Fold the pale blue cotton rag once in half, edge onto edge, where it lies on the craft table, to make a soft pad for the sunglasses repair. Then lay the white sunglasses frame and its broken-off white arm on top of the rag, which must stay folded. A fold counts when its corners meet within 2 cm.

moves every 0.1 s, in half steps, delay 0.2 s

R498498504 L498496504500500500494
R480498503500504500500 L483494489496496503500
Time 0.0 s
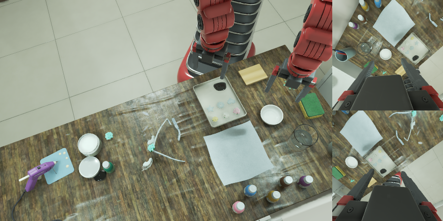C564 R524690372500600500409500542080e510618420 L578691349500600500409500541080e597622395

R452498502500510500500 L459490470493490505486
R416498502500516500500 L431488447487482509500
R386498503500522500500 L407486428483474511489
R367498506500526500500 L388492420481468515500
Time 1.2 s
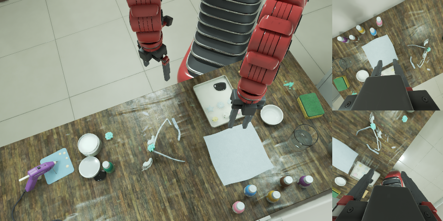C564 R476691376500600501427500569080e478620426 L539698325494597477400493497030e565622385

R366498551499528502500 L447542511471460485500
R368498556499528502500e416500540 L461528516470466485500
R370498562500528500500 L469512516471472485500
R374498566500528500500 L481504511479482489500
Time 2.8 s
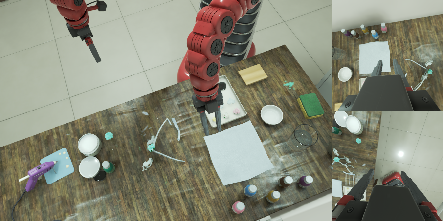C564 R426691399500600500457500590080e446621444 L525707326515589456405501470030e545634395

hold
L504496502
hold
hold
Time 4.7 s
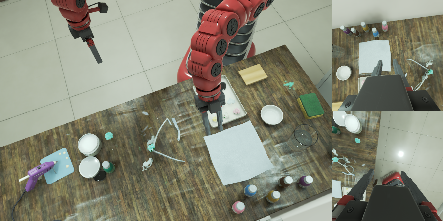C564 R426695399500600500457500590080e446624445 L527711327515589457405500468030e548643396

R503564504e503564495 L504564502e495566497
R503560504e503562495 L504560502e496564498
R503560504e501562494 L504558502e496562498
R504554502e504556493 L503554504e497558496
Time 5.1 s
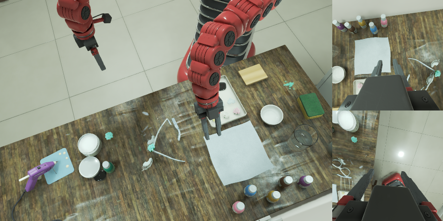C564 R426706399500600500457500590080e446634445 L527722327515589457405500468030e547653396

R502554501e501556494 L501554503e497558496
R502556501e504558493 L503556504e497562496
R501554503e501560494 L502556501e495562497
R501546503e501554494 L502546501e496556498
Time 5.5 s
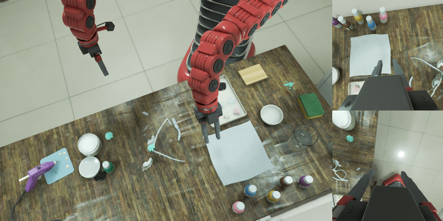C564 R427715399500600500457500590080e446644445 L527731327515589457405500468030e548662396

R501530503e500536496 L501530503
Re500522496
hold
hold
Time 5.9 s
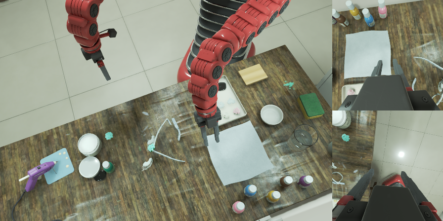C564 R426721399500600500457500590080e446650445 L527737327515589457405500468030e548669396

hold
hold
hold
L502502501
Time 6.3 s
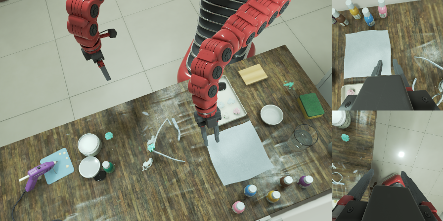C564 R426721399500600500457500590080e446651445 L527738327515589457405500468030e548669396

L504524500
L504550500
L504570500500502500500
L505576498
L504566500
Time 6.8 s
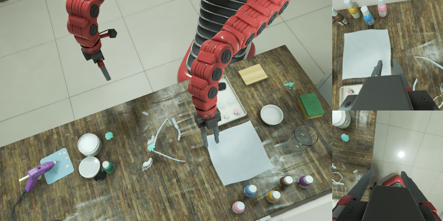C564 R426721399500600500457500590080e446651445 L527742327514589457405500468030e547672396

L502554501
L504534502
hold
hold
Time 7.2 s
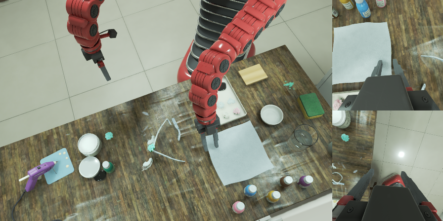C564 R426721399500600500457500590080e446651445 L527753327514589457405500468030e546678395

hold
hold
L504504505500500500492
L505504503500500500484
L507504504
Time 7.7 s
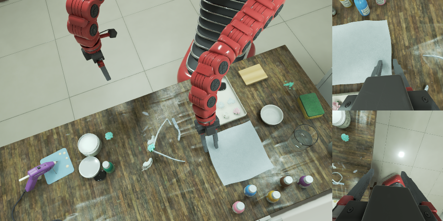C564 R426721399500600500457500590080e446651445 L527753327515589457405500469031e546678395

L505504503502500501490
L505504503
L504504505501500503495
L506504505499500502495
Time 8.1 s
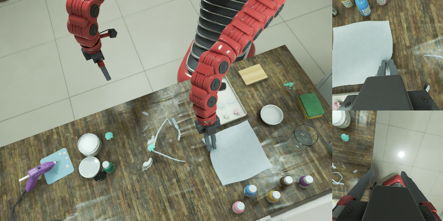C564 R426721399500600500457500590080e446651445 L528753327515589457405501468009e546678395

L508504506
hold
L509504505502500501500
L509504505502500501490
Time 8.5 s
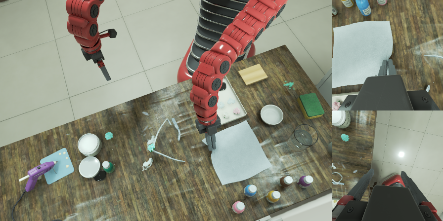C564 R426721399500600500457500590080e446651445 L528753327514589456405500469004e548678396

L509504505
hold
hold
hold
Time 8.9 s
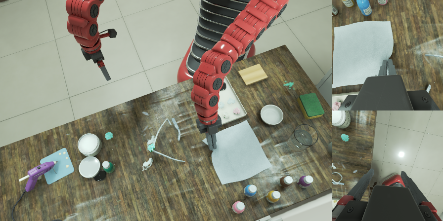C564 R426721399500600500457500590080e446651445 L529753327514589456405500469004e549678396

hold
L510480498503498499500
L518456496502496501500
L525430490500492500500
L533418492499490502500
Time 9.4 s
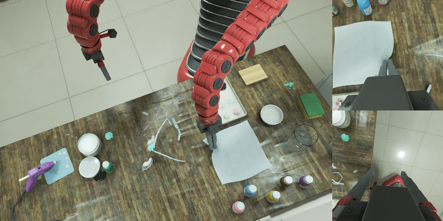C564 R426721399500600500457500590080e446651445 L530753327514589457405500468004e549677395

L549416496498486504500
L564422499499484506500
L583438509500480509500
L590454517498478513500
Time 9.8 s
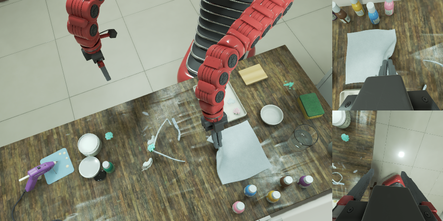C564 R426721399500600500457500590080e446651445 L535740326516589457407498463004e555671396

L577472521497480514500e563526530
L557480520495484513500e527554539
L544492520496486512500e485578542
L545502521499486511500e469578543
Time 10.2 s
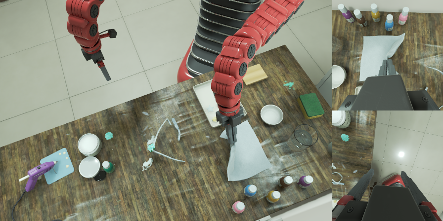C564 R427721399500600500457500590080e446651445 L547734328514589457412492454004e565673400

R501498503 L549512527498484513500e467570544
L558526536499480515500e464568549
L559538543498480521500e462572552
L557550547497480523500e466574550
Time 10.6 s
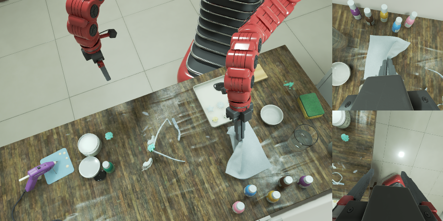C564 R426721399500600500457500590080e446651445 L553733330510590457416485449004e561684407

L550556548496480521500
L542552541498484517500e484566537
R502498501 L530542533497488514500
L519530523497492510500
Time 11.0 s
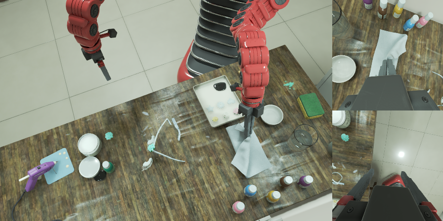C564 R426721399500600500457500590080e446652445 L562741337503590456424474440004e557695415

L511518514498494508500
L508506506498496504500
hold
L501500503
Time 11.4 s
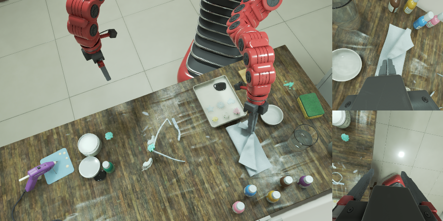C564 R427721399500600500457500590080e446651445 L565746340500590456429469437004e556699418

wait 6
L500496500
hold
hold
hold
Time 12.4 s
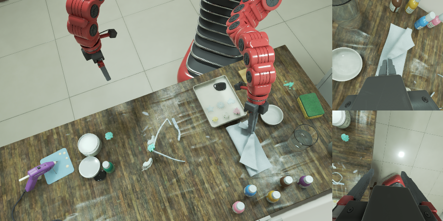C564 R426721399500600500457500590080e446651445 L565746341500590455429469437004e556700418

L504508506497500501500
L506516510494500499510
L508514511
L504506509496498498515
L504496505
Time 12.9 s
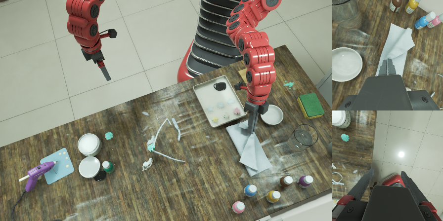C564 R427721399500600500457500590080e446651445 L565747341500589455429468437007e556700419

L502488505
L501468512
L500444518
L496416512499504497500
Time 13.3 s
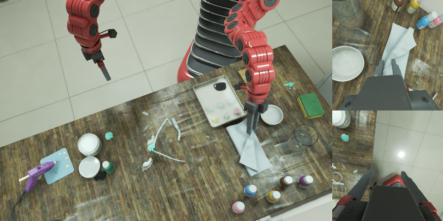C564 R427721399500600500457500590080e446651445 L566748342501588453429468437022e554701421

L491402495500508491503
L480422469500516482500
L471452443498522472500
L466488426499526466500
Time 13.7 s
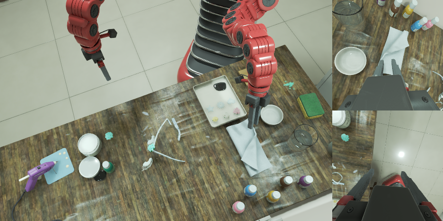C564 R427721399500600500457500590080e446651445 L565736343502588453427469439022e552694418

L465504419499528462500
L461512417499530462500
L460516416499532463500
L460518419499532463497
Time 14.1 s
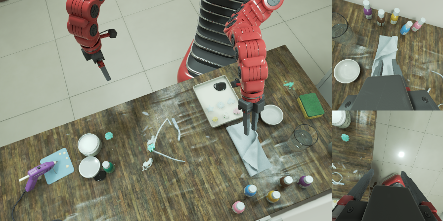C564 R426721399500600500457500590080e446652445 L559733332512587452415484450025e554691409

L460518419498532465500
L469516433499526470500
L476512450500520478500
L489508469500512487500
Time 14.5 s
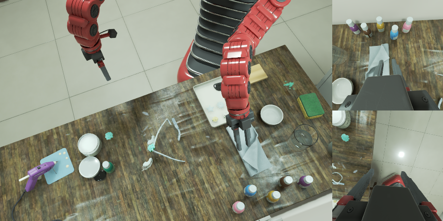C564 R426721399500600500457500590080e446652445 L552735319521583449406503465022e555686398

L493502483499508493500
hold
L499500497
hold
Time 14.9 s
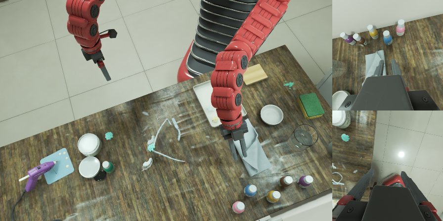C564 R427721399500600500457500590080e446652445 L550737313525582448405510471022e555682394

hold
hold
hold
L504500506499504493503
L506506510502508483505
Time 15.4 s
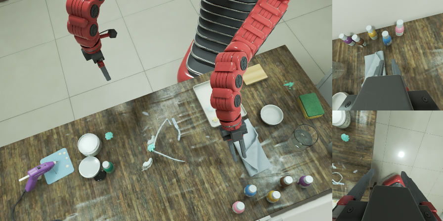C564 R427721399500600500457500590080e446652445 L550737313525581447405511472022e555681394

L508512515503514472500
L508516520505516464503
L511518523505518460500e475490505
L512520524506518458503
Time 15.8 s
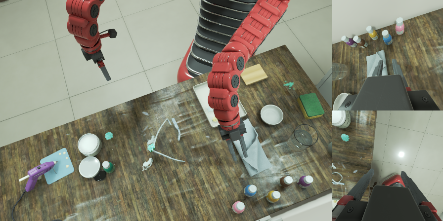C564 R427721399500600500457500590080e446652445 L551739314531579447405522477030e553682395

L514520521504518457500
L516522517506518458500
L518526509505516464500
L522528500505512473500
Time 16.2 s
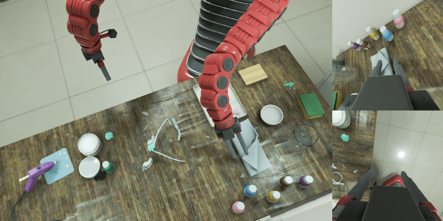C564 R427721399500600500457500590080e446651445 L552742317543572445411544487033e549680396

L525530490502506483500
L522526484
L517520489
L512510495
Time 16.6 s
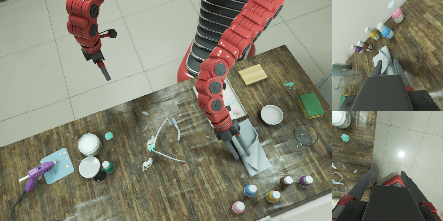C564 R427721399500600500457500590080e446651445 L555747316549567444416554492033e546683395

hold
L504498502500502500495
hold
hold
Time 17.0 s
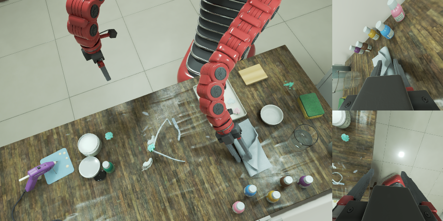C564 R427721399500600500457500590080e446651445 L557749315549567444417555492033e546684394

hold
hold
L503498504499500502490
hold
hold
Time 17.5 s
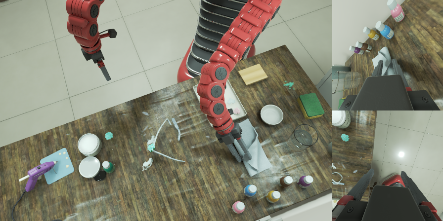C564 R426721399500600500457500590080e446651445 L557749315549567444417555493021e546684394

hold
hold
L501496503500500500491
hold
